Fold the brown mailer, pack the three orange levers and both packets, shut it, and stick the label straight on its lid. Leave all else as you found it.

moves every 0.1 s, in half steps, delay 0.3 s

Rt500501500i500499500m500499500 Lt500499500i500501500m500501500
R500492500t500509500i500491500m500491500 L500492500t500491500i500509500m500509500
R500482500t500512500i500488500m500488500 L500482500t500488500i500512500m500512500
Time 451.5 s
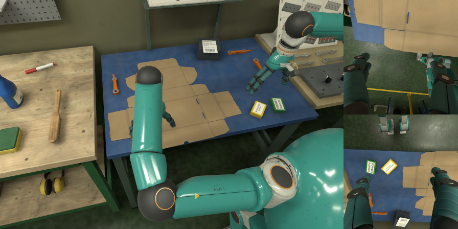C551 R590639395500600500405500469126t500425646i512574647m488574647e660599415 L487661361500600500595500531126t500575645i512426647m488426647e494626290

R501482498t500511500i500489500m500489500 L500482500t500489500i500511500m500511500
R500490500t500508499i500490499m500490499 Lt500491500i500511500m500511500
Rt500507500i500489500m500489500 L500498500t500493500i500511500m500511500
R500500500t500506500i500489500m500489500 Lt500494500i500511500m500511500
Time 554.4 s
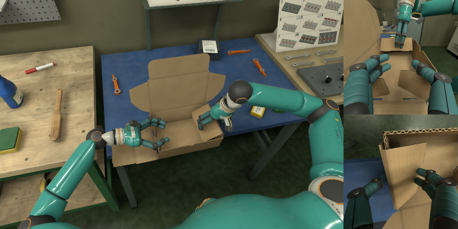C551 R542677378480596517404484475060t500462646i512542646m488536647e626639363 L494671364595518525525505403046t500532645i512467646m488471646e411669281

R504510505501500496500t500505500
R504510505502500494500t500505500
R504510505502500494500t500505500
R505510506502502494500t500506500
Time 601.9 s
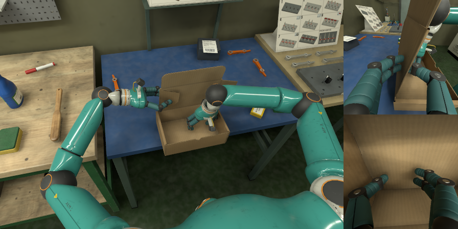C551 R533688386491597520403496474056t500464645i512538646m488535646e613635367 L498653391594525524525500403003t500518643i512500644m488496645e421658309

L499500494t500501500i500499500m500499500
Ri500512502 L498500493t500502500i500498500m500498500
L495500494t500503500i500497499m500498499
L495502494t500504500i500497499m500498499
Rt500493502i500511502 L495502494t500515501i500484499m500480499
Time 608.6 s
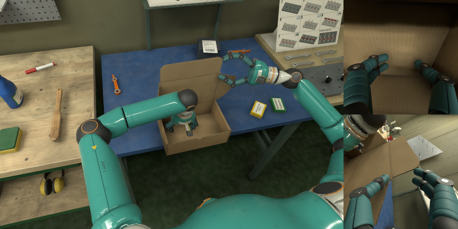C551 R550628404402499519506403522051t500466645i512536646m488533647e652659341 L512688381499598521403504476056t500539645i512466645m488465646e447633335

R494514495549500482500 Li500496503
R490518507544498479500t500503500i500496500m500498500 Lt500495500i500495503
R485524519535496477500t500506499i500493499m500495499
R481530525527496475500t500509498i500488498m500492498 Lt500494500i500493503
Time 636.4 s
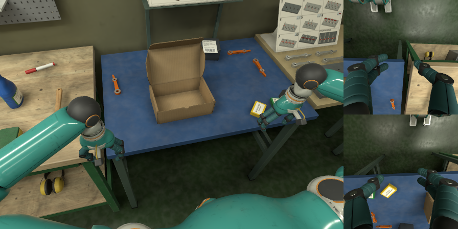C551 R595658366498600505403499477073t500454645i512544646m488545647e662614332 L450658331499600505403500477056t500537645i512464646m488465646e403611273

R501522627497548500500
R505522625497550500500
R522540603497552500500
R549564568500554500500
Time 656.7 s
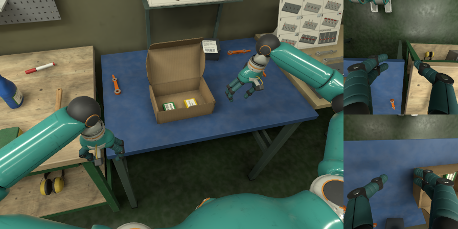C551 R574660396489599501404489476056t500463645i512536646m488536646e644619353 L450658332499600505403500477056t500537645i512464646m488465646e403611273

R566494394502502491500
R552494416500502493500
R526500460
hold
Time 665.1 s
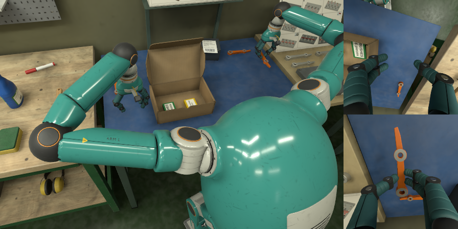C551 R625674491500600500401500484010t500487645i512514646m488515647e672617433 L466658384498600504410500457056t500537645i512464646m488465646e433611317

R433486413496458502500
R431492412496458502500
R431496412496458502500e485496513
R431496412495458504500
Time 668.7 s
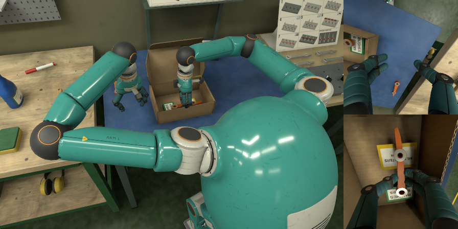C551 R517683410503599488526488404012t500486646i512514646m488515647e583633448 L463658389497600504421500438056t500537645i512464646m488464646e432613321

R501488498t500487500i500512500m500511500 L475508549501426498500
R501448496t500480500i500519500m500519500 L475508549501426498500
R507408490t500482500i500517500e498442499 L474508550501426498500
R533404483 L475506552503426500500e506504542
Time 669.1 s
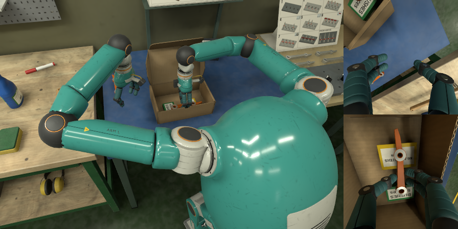C551 R517682410503599488526488404021t500481645i512519647m488520647e583632448 L458660399497600502466501406056t500537645i512464646m488464646e432616331

R566424480t500495500 L477506550503426500500e507502540
R595454485500506500500 L477506550502426501500e508504542
R612478493501516498500 L477508550500426500500
R619490506503532500500 L475506552501428498500
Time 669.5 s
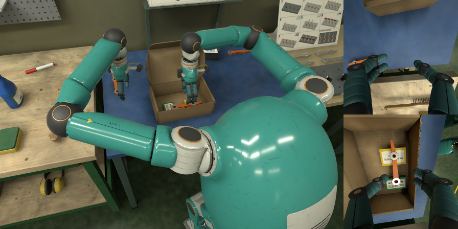C551 R521665408503599489526488404054t500464645i512535647m488536647e584623448 L453661409497600501513502401056t500537645i512464646m488464646e433618338

R619498519504546498500 L475508549501428498500
R615500531504554498500 L475508549503426500500
R612500541504560498500 L475510549503426500500
R605498558506562499500e650484482 L475512546503426500500
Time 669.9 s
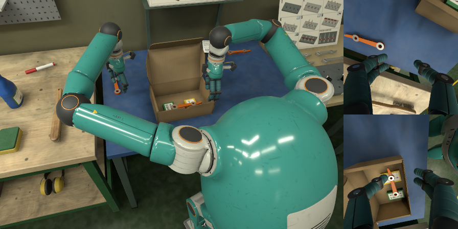C551 R548660408500600491504491401056t500463645i512536647m488536647e609619454 L446663421498600500568501427056t500537645i512464646m488464646e435620350

R596496572506562499500e648480465 L476516545501426498500
R589496578504562498500e637482454 L476522542500426500500
R585496583505560496500 L477530540500426500500
R583494586507560498500 L478534536503428500500
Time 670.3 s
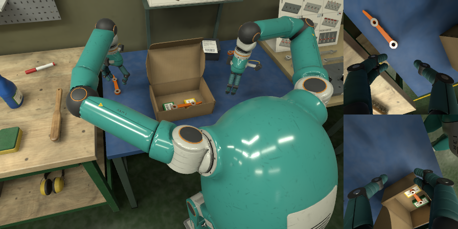C551 R570660420497600496461495408056t500463645i512536647m488536647e640616451 L441666431499600500596500474056t500537645i512464646m488464646e439622358

R583494586508560499500 L480538530503432500500e512512524
R581494585507560500500 L487524517500456500500
R576494578506554499500
R551496549504534498500
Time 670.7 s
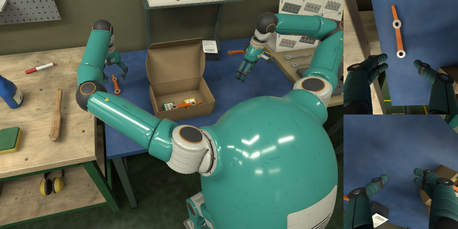C551 R586659436497600500428498431056t500463645i512536647m488537647e659613441 L436672438500600500598500521056t500537645i512464646m488464646e442624364

R518498516504512498500
hold
hold
R500500500500500500500 L498528516t500496500i500504500m500504500
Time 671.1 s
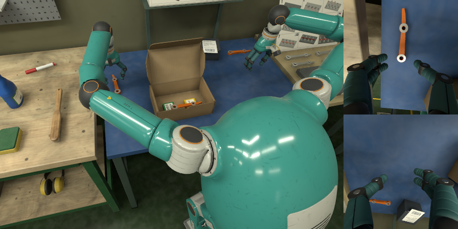C551 R599658450498600504410500457056t500463645i512536647m488537647e673610430 L435674439500600500594500533056t500537645i512464646m488464646e443625367

R500500500 L492554530500502500500t500488500i500512500m500511500
L495562524t500494500i500505500m500505500
L498552509t500498500
L500542500t500496500i500505500m500505500
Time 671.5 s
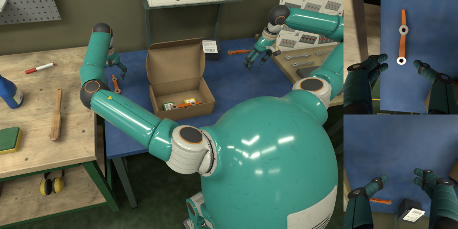C551 R599658450498600505410500457056t500463645i512536647m488537647e673610430 L435678441500600500594500533053t500536645i512465646m488465646e443626368

L498530499t500489497i500508498m500508498
L500516500t500497500i500503500m500503500
Lt500495499i500504499m500504499
Lt500488497i500510498m500510498
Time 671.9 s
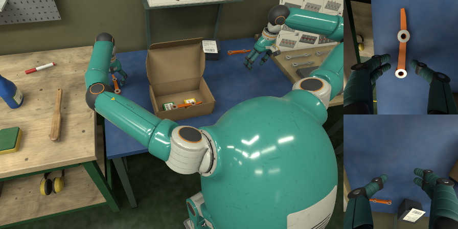C551 R599658450498600505410500457056t500463645i512536647m488537647e673610430 L434688443500600500595500532040t500529645i512472646m488472646e445632370

Lt500490498i500508499m500508499
Lt500504501i500498501m500498501
L500502500
L500506500t500510503m500493502
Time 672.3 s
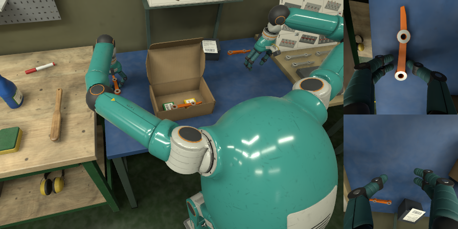C551 R599658450498600505410500457056t500463645i512536647m488537647e673610430 L434690443500600500595500532017t500516643i512482645m488482645e445633370

Li500496501
Lt500504501i500497501m500496501
L500506500500500500500t500504501
Li500497501m500496501
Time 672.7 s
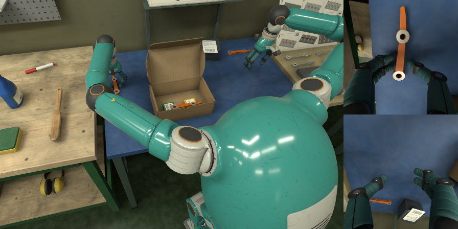C551 R599658450498600505410500457056t500463645i512536647m488537647e673610430 L434690443500600500595500532029t500524645i512477646m488478646e445633370

Lt500498501i500502501m500502501
L498502499t500496500i500504500m500504500
L498500499
Lt500495500i500505500m500505500
Lt500495500i500505500m500505500
R500500500
Lt500495500i500505500m500505500
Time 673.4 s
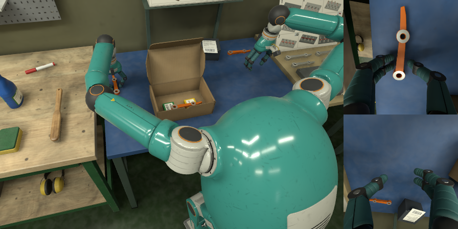C551 R599658450498600505410500457056t500463645i512536647m488537647e673610430 L434689443500600500595500532027t500522645i512479647m488479647e445633370

L499500502t500495500i500505500m500505500
Lt500495500i500505500m500505500
L500500500t500501500i500505500m500500499
L500496500t500494498i500504499m500505498
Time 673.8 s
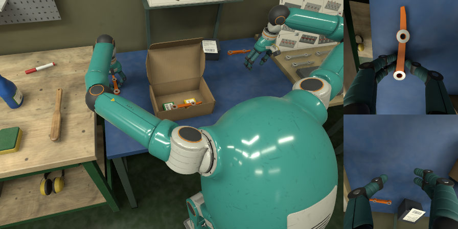C551 R599658450498600505410500457056t500463645i512536647m488537647e673610430 L434689443500600500595500532016t500517646i512484647m488484647e445632370

L500472500t500484493i500511495m500512495
L500444500t500474487i500517492m500519492
L500428500t500473485i500519490m500520491
L501432498t500474486i500520490m500521491e503462502
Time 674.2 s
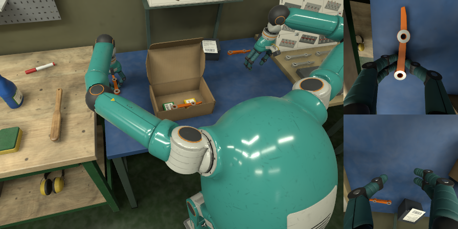C551 R599658450498600505410500457056t500463645i512536647m488537647e673610430 L434687443500600500595500532012t500516646i512487647m488485646e445632370

L500458500t500475487
L500486500
hold
hold
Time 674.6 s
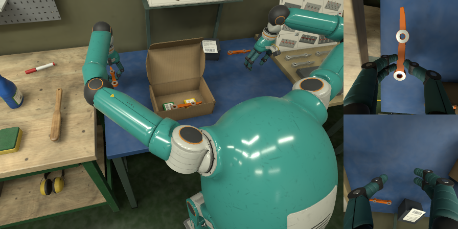C551 R599658450498600505410500457056t500463645i512536647m488537647e673610430 L434674443500600500595500532010t500514645i512487646m488486646e445625370

L519468469500522500500
L540440438500544500500
L553444415500554500500
L560470405500556500500
L560484402498554499500e465484410
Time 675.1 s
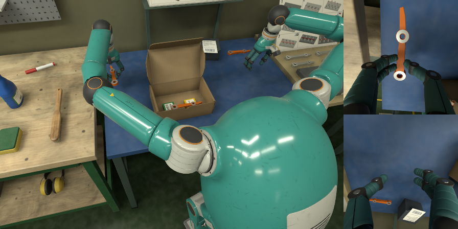C551 R599658450498600505410500457056t500463645i512536647m488537647e673610430 L436672441500600500596500527010t500514645i512487646m488486646e444624368

L561490401498554499500
L564492400498554499500
L565492399498552499500
L564492400498552499500
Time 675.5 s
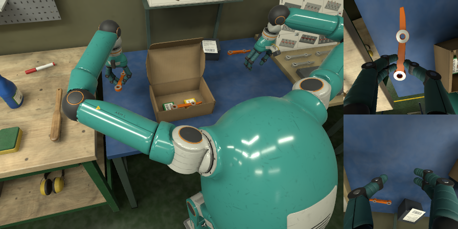C551 R599658450498600505410500457056t500463645i512536647m488537647e673610430 L448664422499600501599501487010t500514645i512487646m488486646e436620350

L564492403497554498500
L571492408497556498500
L579494417498558499500
L593496451498558499500e502490514
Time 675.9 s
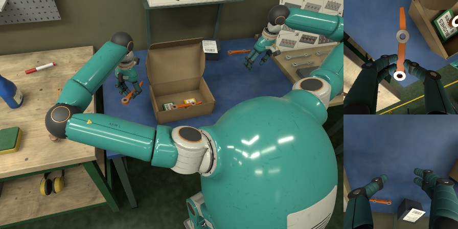C551 R599658450498600505410500457056t500463645i512536647m488537647e673610430 L462662401499600501587501450010t500514645i512487646m488486646e432617334

L608496487498558499500
L611500523498554499500
L601504545498548499500
L568508575498532499500
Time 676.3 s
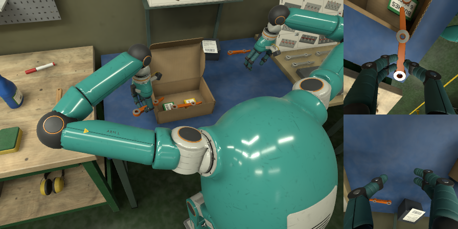C551 R599658449498600505410500457056t500463645i512536647m488537647e673610430 L482660385499600501555501416010t500514645i512487646m488486646e433614334

L532518596500518500500
L508544595
L495568579
L490578553501500498500
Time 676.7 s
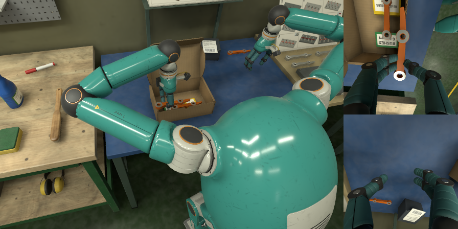C551 R599658450498600505410500457056t500463645i512536647m488537647e673610430 L499661395500600500529500404010t500514645i512487646m488486646e438618356

L492574527e499536502
L497558510e498524499
L499538502
L498520499
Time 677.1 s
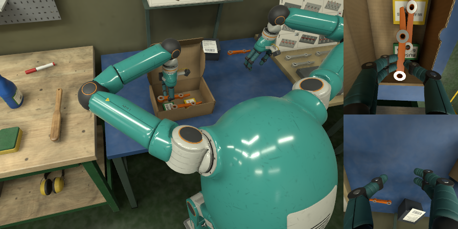C551 R599658450498600505410500457056t500463645i512536647m488537647e673610430 L499674411500600499525499403010t500514645i512487646m488486646e442626366

hold
L500500500
hold
R500502507500504500500t500503500i500497500m500497500 L500500500t500481491i500516493m500516494
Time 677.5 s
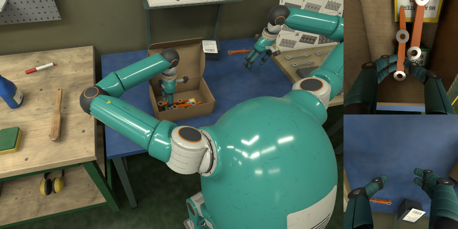C551 R599658450498600505410500457056t500463645i512536647m488537647e673610430 L499683412500600500525500403010t500514645i512487646m488486646e442630366

R499506544500532503500t500507499i500495499m500495499 Lt500493497i500506498m500506498
R498510584501562506500t500503500i500497500m500497500 Lt500501500i500499500m500499500
R498514604500576507500t500508499i500494499m500493499e479512524 Lt500502500i500498500m500498500
R500516606500576507500t500499500i500500501m500500501 L500498500t500503500i500497500m500497500
R500514606502578507500m500501500 L500496500t500504500i500496500m500496500
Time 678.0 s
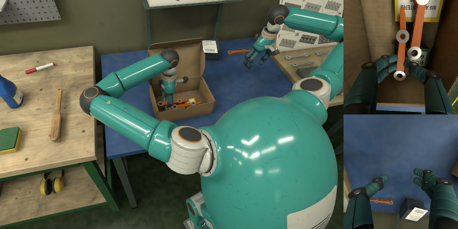C551 R599658456497600506404499472050t500466645i512533646m488534647e671612432 L499683412500600500526500403012t500515645i512487647m488485647e442630366

R498514604502578507500t500496501 L501490498t500512500i500487500m500488500
R498516604502578507500i500501500 L502450494t500519500i500480500m500481500
R500522601502578507500 L502408484t500517500
R503534591502578507500 L503400454
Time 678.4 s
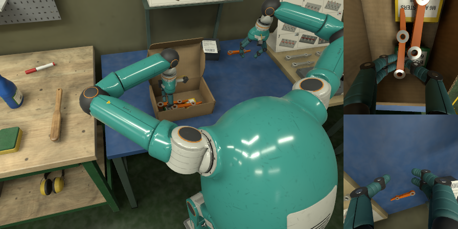C551 R599661476496600506402495521047t500468645i512532647m488532647e666614437 L499683412500600500526500403018t500518645i512484647m488482647e442630366

R506550578502578507500 L499420429500504500500
R508570565504578505500e478526516 L476452423499526502500
R510582563504574505500e474528518 L452478431499550502500
R498564582504554505500e448528528 L438494450499568502500
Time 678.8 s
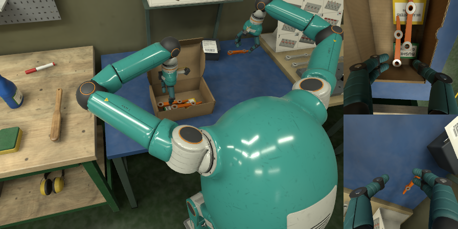C551 R599667497496600509430491571050t500466646i512533647m488533647e658619444 L500667408500600501526501403053t500536645i512465647m488465647e441622364

R487538593502532504500 L433500469500574503500
R487518563502514501500 L433502479499576504500
R495506524 L433500482499578504500
L435496483499578504500
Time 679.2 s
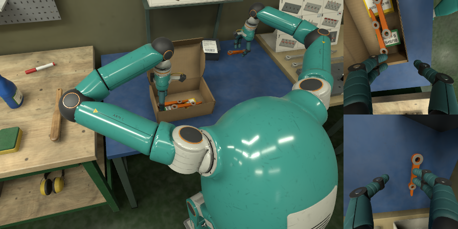C551 R600682515497599511477488597050t500466646i512533647m488533647e645627450 L490660393499600502487502401056t500537645i512464647m488464647e434619344

L435496483500578503500e496484429
L434492484500578503500
L438486485502574504500
L465490490500546503500
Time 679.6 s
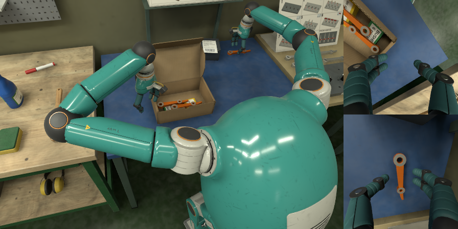C551 R599684520498599512480488597050t500466646i512533647m488533647e642628451 L475660389498600503435501424056t500537645i512464647m488463647e432617328

L488496496
hold
hold
R502510501t500505500i500496500m500496500
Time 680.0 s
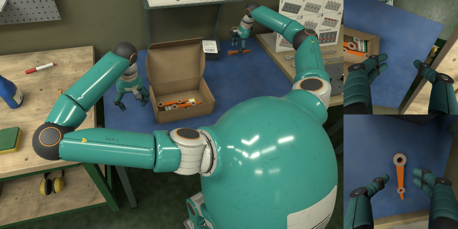C551 R599684520498599512480488597050t500466646i512533647m488533647e642628451 L465658386498600505410501456056t500537645i512464647m488463647e432615320

R502522501i500495500m500495500
R500526500t500505500i500495500m500495500
R499520502t500506500i500495500m500495500
R499512502t500502500i500499500m500498500
